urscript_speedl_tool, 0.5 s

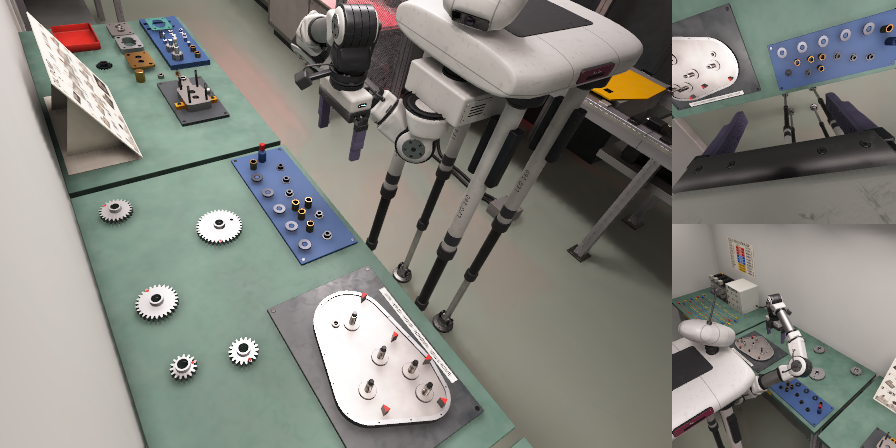R 71 506 725, 1 100 0, -52 0 85, 110. Base. Camera 832, 9 72 69, 99 -13 0

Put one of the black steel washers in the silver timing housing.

speedl(in_tool([0.121, 0.296, 0.184, -0.02, 0.01, 0.01]), a=5)
rq_move(148)
set_base([0.000, 0.000, 0.000])
